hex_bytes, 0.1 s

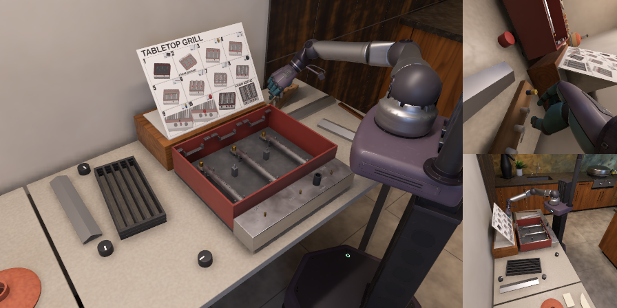R 184 760 1313, -36 88 30, -66 0 -75, 14, tips 15 26 124, 16 68 125, 6 44 74, -10 40 66, -21 39 59. Base. Camera 833, 0 64 77, 100 -1 0

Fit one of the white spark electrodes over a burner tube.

7FA7FC7FF7A680274EDA87FD80F800800800800800800800800800800800800800800800800
